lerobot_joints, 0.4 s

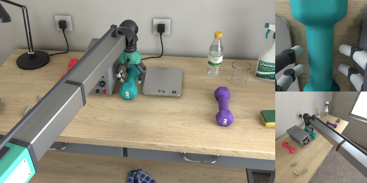R joints 13 241 316 0 -90 -103, 1060 -239 42, 0 0 -100, 0 100 0, 59, tips 18 -37 146, 18 37 146, -18 37 146, -18 -37 146. Torso joints 818. Camera -123 -462 895, 78 13 -61, 14 -99 -3
{"j1.pos": 13.3, "j2.pos": 241.5, "j3.pos": 316.5, "j4.pos": 0.0, "j5.pos": -90.0, "j6.pos": -103.3, "grip.pos": 47, "thumb_x.pos": 18.4, "thumb_y.pos": -37.3, "thumb_z.pos": 146.2, "index_x.pos": 18.4, "index_y.pos": 37.5, "index_z.pos": 146.5, "middle_x.pos": -18.4, "middle_y.pos": 37.5, "middle_z.pos": 146.5, "ring_x.pos": -18.4, "ring_y.pos": -37.5, "ring_z.pos": 146.1, "t1.pos": 818.4}

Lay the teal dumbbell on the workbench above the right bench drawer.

{"j1.pos": 13.3, "j2.pos": 241.6, "j3.pos": 316.4, "j4.pos": 0.0, "j5.pos": -90.0, "j6.pos": -103.3, "grip.pos": 47, "thumb_x.pos": 18.4, "thumb_y.pos": -36.7, "thumb_z.pos": 146.2, "index_x.pos": 18.4, "index_y.pos": 37.7, "index_z.pos": 146.1, "middle_x.pos": -18.4, "middle_y.pos": 37.7, "middle_z.pos": 146.1, "ring_x.pos": -18.4, "ring_y.pos": -37.8, "ring_z.pos": 146.1, "t1.pos": 809.7}
